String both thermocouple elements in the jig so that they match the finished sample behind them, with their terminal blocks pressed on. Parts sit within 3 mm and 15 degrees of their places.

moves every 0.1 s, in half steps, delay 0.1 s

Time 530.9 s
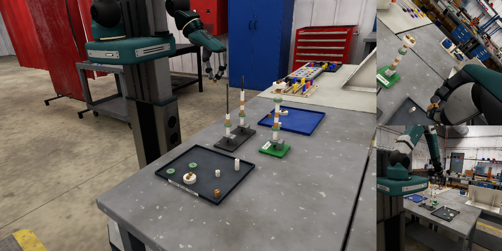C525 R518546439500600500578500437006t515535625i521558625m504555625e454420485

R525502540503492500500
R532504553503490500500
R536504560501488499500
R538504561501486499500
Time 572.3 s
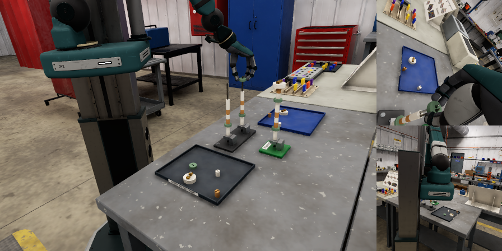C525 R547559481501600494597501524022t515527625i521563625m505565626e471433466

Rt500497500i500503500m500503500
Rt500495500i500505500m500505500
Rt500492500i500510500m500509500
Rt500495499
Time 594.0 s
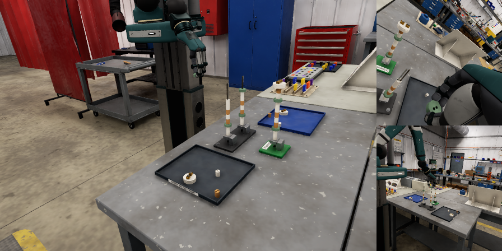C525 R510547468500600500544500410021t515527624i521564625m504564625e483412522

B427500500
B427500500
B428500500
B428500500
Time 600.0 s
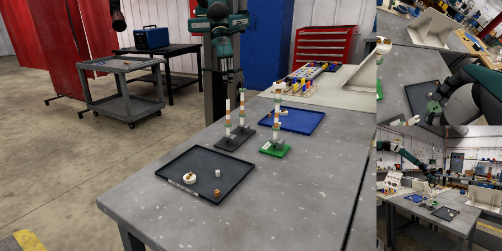C525 R531554458506600499492500400021t515527624i521563625m504564625e526464568

hold
R500500500
R500502500
hold
R499504501
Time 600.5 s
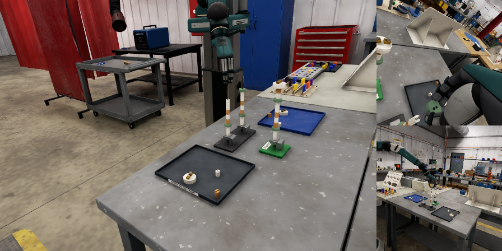C525 R531554458506600499492500400021t515527624i521563625m504564625e526464568

R499504501
R499504501
R500504500
R500504500
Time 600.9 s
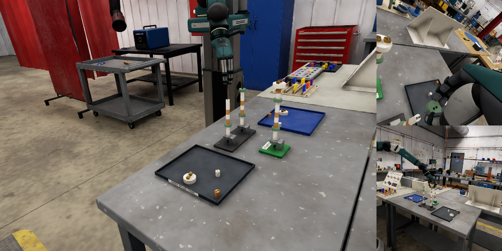C525 R530555458506600499492500400021t515528624i521563625m504564625e526464568

R500504500
hold
hold
R500500503
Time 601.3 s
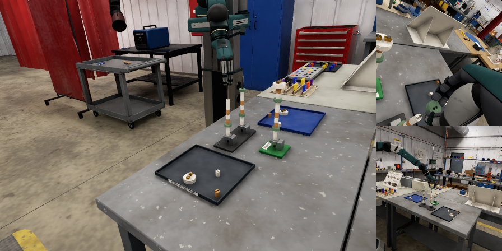C525 R530555458506600499492500400021t515527624i521563625m504564625e526465567

hold
hold
R500508500
R500514500
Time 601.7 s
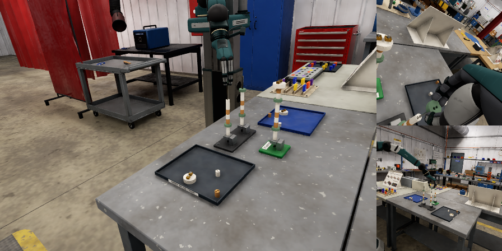C525 R530556459506600499492500400021t515528624i521564625m504564625e526465567

R499516501
R499514501
hold
hold
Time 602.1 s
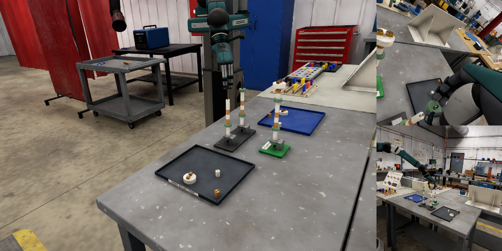C525 R530559459506600499492500400021t515528624i521564625m504564625e526467567

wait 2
Rt501505499i500497499m500497499
Rt500502500i500499500m500499500
Rt500499500i500501500m500501500
Rt500497500i500503500m500503500
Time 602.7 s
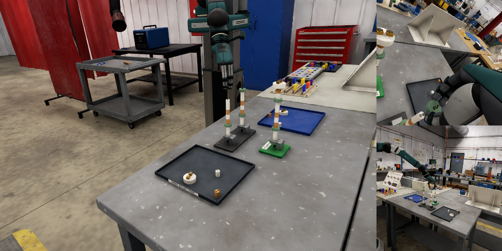C525 R530559459506600499492500400022t516527624i521564625m504565626e526467567

Rt500495500i500505500m500505500
R500500500t500492500i500510500m500510500
Rt500495500i500507500m500507500
hold
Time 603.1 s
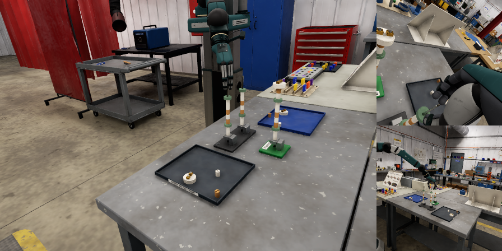C525 R530559459506600499492500400036t516521624i521572625m504572626e526467567

hold
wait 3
R501478501500496503500
R501458501500490506500
R501448501500488508500
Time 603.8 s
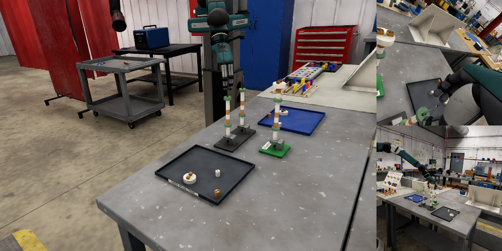C525 R531556459504600499494500400039t515520624i521574625m504574626e526464568

R500452500501490507500
R500468500501494504500
hold
hold
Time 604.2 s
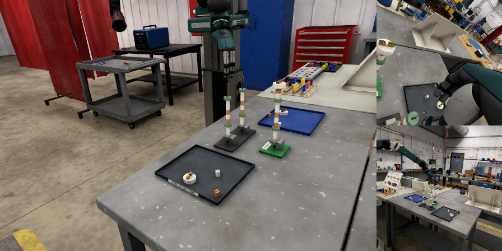C525 R530548459500600500501500400039t515520624i521574625m504574626e526460569

hold
R500500500 B502500500
B510500500
B520500500
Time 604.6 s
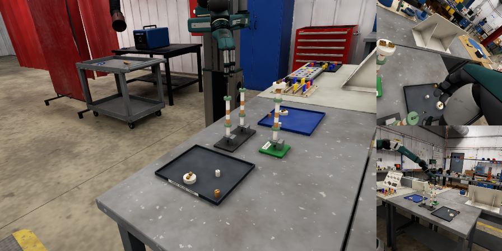C525 R530548458500600500500500400039t515520624i521574625m504574626e525460567

B531500500
B541500499
B550500499
B556500500
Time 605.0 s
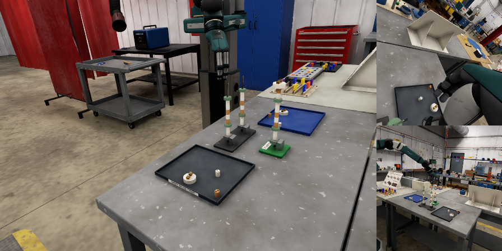C525 R521548447500600500500500400039t515520624i521574625m504574626e515460554

B561500500
B565500500
B567500500
B568500500
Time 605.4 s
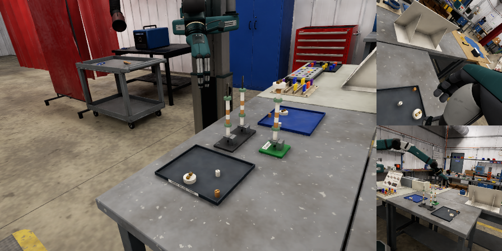C525 R504548425500600500500500400039t515520624i521574625m504574626e498460532

B566500499
B562500499
B556500500
B549500500
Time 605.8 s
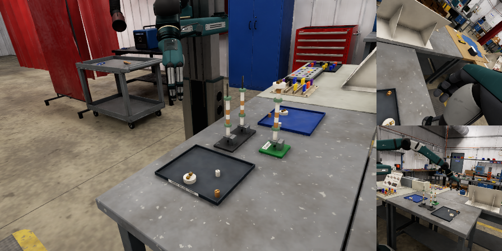C525 R487548403500600500500500400039t515520624i521574625m504574626e481460511

B541500500
B532500500
B521500500
B510500499
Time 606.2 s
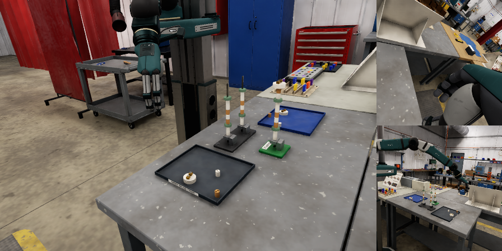C525 R476548390500600500500500400039t515520624i521574625m504574626e472460499

hold
hold
hold
hold
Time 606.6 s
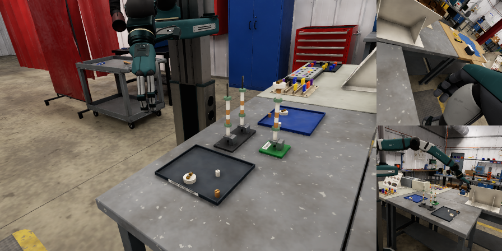C525 R476548389500600500500500400039t515520624i521574625m504574626e472460499

hold
hold
R515498507500498500500
R534500514500494500500
